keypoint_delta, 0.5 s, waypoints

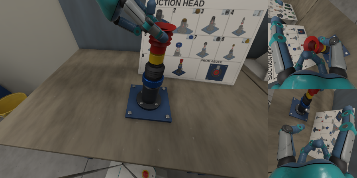R 263 18 181, -61 71 36, 51 0 86, 56, tips 0 -35 123, 87 0 115, 0 34 123, 17 0 79. L 49 62 209, 80 60 -5, -5 -1 -100, 41, tips 0 29 124, 88 0 115, 0 -26 123, 17 0 79. Base. Head 16 48. Camera 303, 0 74 67, 100 0 0

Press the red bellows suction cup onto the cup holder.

R501499499t500500499i500500500m500499500r500500501 L499500500500500485501500514t500512499i500500500m500495500 B500500500
